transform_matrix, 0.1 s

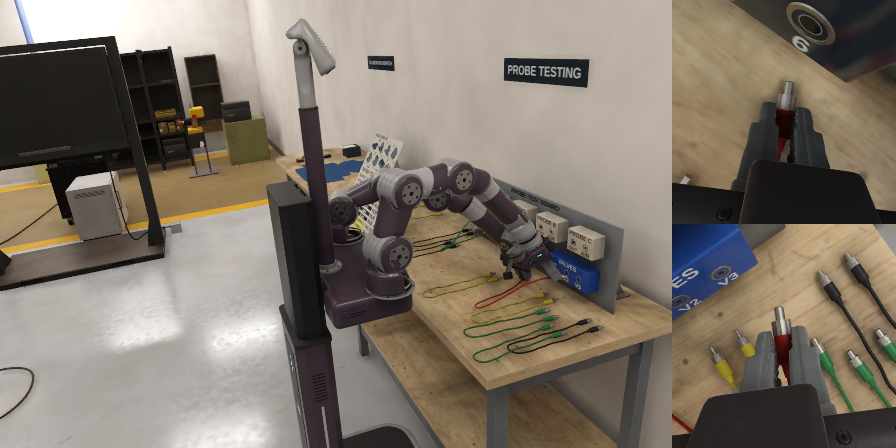R 593 -177 136, 51 -22 -83, -39 -92 0, 13. L 655 42 18, 50 23 -84, 42 -91 0, 13. Base. Camera -354 -1275 867, 24 90 -35, 95 -29 -10
right matrix: 0.765 -0.395 0.508 0.593 -0.328 -0.919 -0.219 -0.177 0.554 0.001 -0.833 0.136; gripper: 0.013
left matrix: 0.758 0.423 0.496 0.655 0.355 -0.906 0.230 0.042 0.547 0.002 -0.837 0.018; gripper: 0.013
base: 0.000 0.000 0.000

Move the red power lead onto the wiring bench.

right matrix: 0.766 -0.394 0.508 0.593 -0.328 -0.919 -0.219 -0.177 0.553 0.001 -0.833 0.136; gripper: 0.000
left matrix: 0.757 0.424 0.497 0.655 0.356 -0.906 0.229 0.042 0.547 0.004 -0.837 0.019; gripper: 0.000
